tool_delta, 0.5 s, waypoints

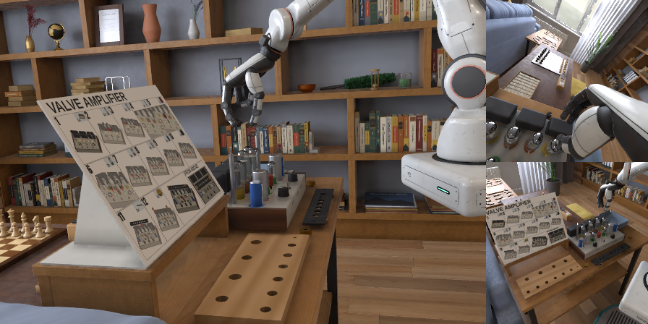R -6 157 1386, -1 100 -10, -89 4 46, 34, tips 21 39 177, 34 94 178, 9 94 178, -14 57 94, -31 55 85. Base. Camera 1178, -1 20 98, 100 6 0

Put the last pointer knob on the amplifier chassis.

R520569498507499437500t500501500i500500500m500500500r500501499l500500500 B500500500
